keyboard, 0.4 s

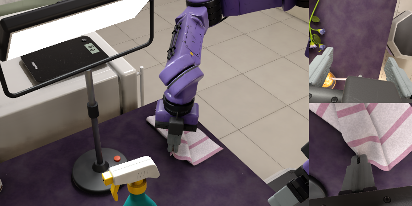R 49 656 638, -4 100 0, 99 5 -9, 3. L 240 492 379, -19 94 29, 83 0 55, 94. Camera 1448, 0 63 77, 100 0 0

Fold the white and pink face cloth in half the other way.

R> d33 r17 w4 q13 j2 z3
